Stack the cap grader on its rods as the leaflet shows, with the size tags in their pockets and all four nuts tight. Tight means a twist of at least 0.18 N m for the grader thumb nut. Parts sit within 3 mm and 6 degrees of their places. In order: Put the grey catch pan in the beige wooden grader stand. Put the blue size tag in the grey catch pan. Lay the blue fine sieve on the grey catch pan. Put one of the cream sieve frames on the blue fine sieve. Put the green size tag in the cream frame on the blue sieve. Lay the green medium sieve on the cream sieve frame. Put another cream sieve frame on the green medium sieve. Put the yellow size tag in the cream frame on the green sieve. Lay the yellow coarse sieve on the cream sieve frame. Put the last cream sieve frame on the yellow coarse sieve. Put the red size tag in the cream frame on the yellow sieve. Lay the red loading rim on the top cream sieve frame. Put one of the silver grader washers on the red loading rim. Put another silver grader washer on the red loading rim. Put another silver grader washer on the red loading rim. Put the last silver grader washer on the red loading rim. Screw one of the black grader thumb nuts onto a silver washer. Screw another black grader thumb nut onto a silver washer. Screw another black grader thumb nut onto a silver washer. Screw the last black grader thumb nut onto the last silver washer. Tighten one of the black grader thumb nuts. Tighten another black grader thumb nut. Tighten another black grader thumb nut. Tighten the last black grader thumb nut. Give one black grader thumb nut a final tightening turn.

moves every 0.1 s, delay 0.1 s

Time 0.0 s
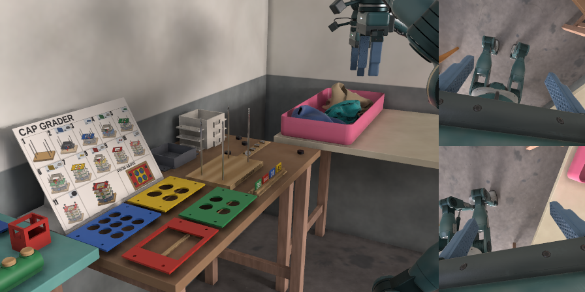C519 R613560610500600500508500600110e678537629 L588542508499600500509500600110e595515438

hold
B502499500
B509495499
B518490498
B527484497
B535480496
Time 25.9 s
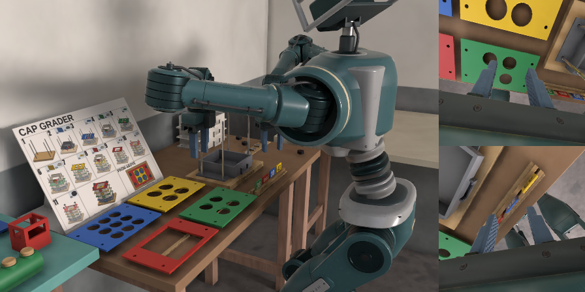C519 R547625594500600500583500555045e573549660 L488609551499600500548500588045e476546477

R505523493500459500500
R503514496500476500500
hold
R499500500500499500500
hold
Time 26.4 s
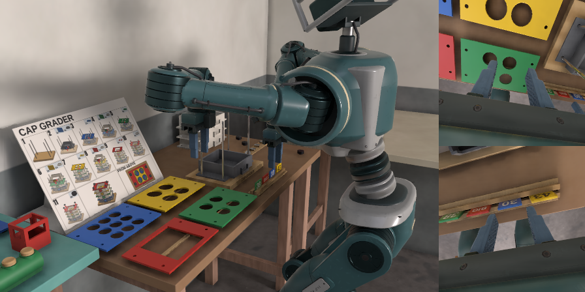C519 R548633592500600500547500588045e570552659 L488609551499600500548500588045e477546477

R500500500
R500501500
R500508499
R500514499
R500516499
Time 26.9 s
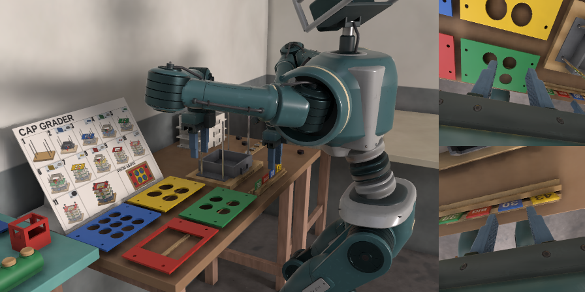C519 R548635592500600500548500588045e569553659 L488609551499600500548500588045e476546477

R501514499
R500508500
hold
R500500500
R500500500500500500490
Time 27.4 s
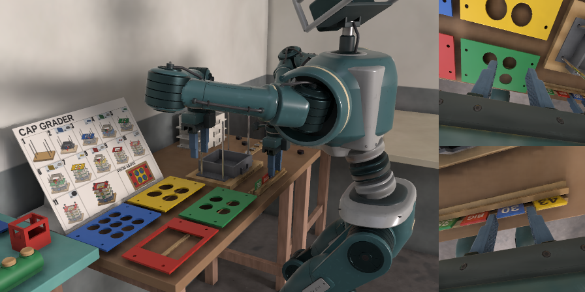C519 R548640592500600500548500588045e568557658 L488609551499600500548500588045e477546477

hold
hold
hold
hold
R500500500500500500494
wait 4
R500499500
hold
hold
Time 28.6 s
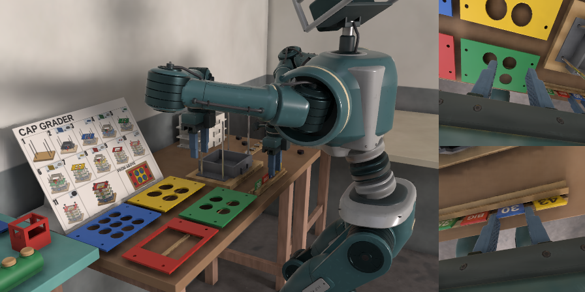C519 R548640592500600500548500588039e568557658 L488609551499600500548500588045e477546477

hold
R497491501
R492482502501500500500
R478479504505500501500
R466481505508500501500
R461484505509500501500e476482480
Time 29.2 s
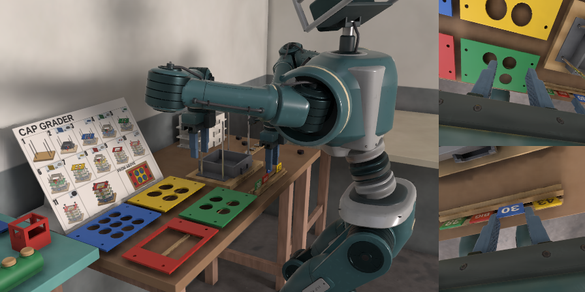C519 R544634593500600503548498588039e567552657 L488609551499600500548501588045e477546477

R463487505509501501500
R471492506507501501500
R480497507505500501500
R489500505
R496500502
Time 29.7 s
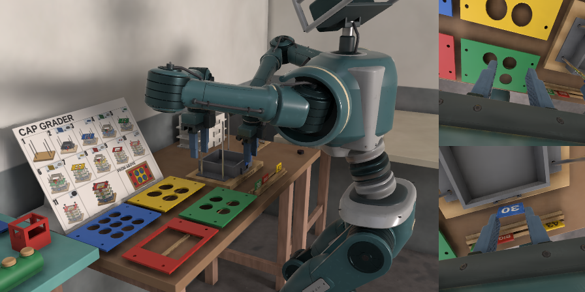C519 R527628596498599517548486586039e557546649 L488609551499600500548501588045e477546477

hold
hold
hold
R498502501500500501500
R497503502
R498504502
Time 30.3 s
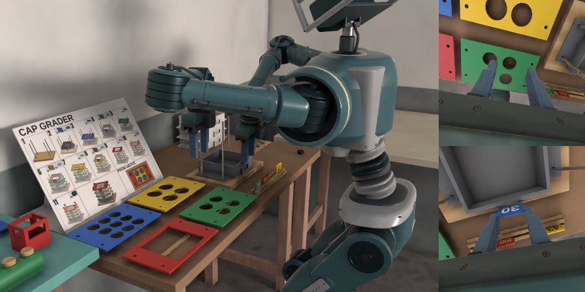C519 R526628596498599517548486587039e557546649 L488609551499600500548500588045e477546477

R499505501
R499505500
R499504500
R499502498500500501500
R499501497498500502500
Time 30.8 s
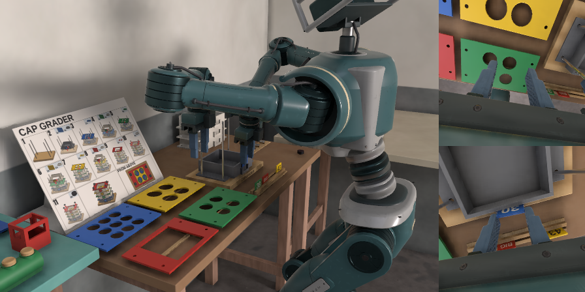C519 R525631597497599517548486586039e557548649 L488609551499600500548500588045e477546477

R499502498495499503500
R501503501492499504500
R502504502492499503500
R501505502493500502500
R500505501495500499500
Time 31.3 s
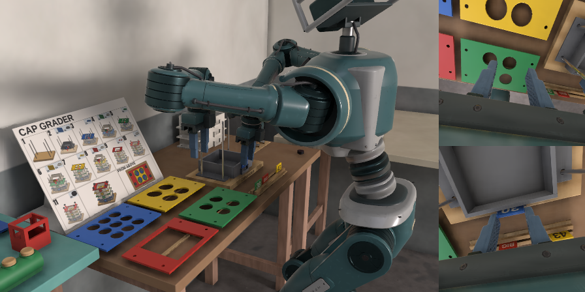C519 R526632597492599507548498588039e563551655 L488609551499600500548500588045e477546477

R500505501496500496500
R500505501497500495500
R499505501497500495500
R499503500
hold
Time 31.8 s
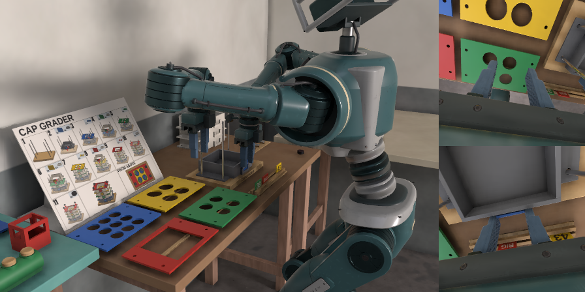C519 R525635597498600500548501588039e564553656 L488609551499600500548500588045e477546477

hold
hold
R500500500500500499514
R500500500500500499508
R500500500500500500500
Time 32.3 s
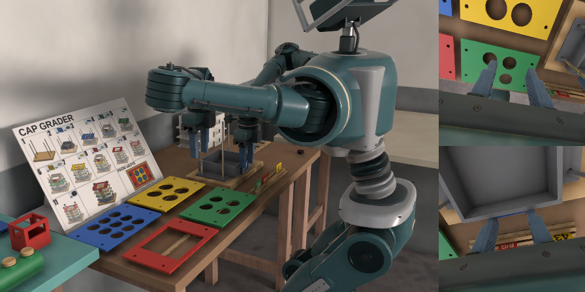C519 R525635597500600500548500588047e564553655 L488609551499600500548500588045e477546477

hold
hold
hold
R506490497 L491504490500500500523
R510478495500500500525 L480509479
R505463497 L472513469
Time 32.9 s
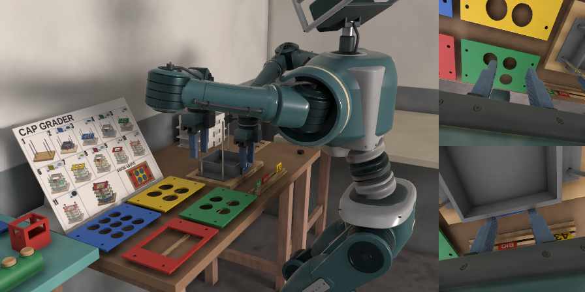C519 R526634597499600500548501588047e564552656 L486609550499600500548501588048e477547475

R496452502501500500540e509473501 L468514465
R491446505500500500533e510470499 L465515463
R490445505e510472498 L464515463
R490446505500500499500e509475497 L465515463
R490447508e509477497 L465516462
